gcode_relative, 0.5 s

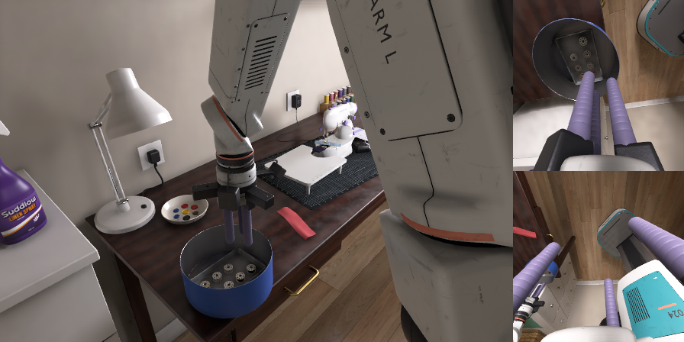R 431 -52 379, 0 0 -100, 0 -100 0, 116. L 444 447 161, 1 1 -100, -71 -71 -2, 24. Camera -68 402 585, 88 1 -48, -1 -100 -4

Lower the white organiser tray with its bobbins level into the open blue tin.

T1 G91 G1 X0.1 Y0.1 Z0.0
T2 G91 G1 X-0.7 Y0.5 Z19.9 A0.1 B-0.1 C0.0 S116.0
